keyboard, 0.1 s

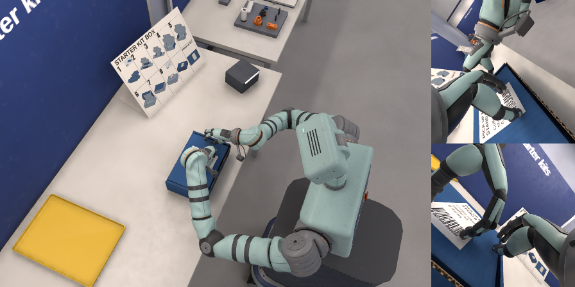R -20 1243 757, -50 84 19, -79 -54 29, 14, tips 13 26 104, 18 53 105, 3 53 105. L -18 1251 665, 1 100 2, -38 3 -92, 49, tips 19 -5 104, 17 -67 105, 4 -67 105. Base. Camera 2137, 0 86 51, 100 0 0

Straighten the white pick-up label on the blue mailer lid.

R> z16 L> a5 w2 x17 thumb -2 -1 0
